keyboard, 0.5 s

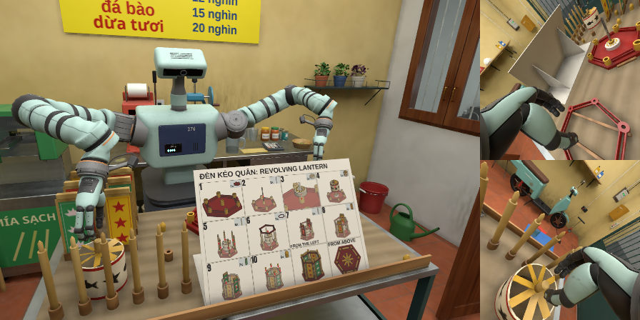R -304 357 531, 0 100 0, 4 0 -100, 30, tips 13 18 104, 18 60 105, 4 63 105. L 285 324 957, 0 100 0, 21 0 98, 40, tips 13 -13 104, 18 -66 105, 4 -66 105. Base. Camera 510, 1 33 94, 100 -3 0

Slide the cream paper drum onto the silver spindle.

R> d1 f6 z5 middle 0 0 -1
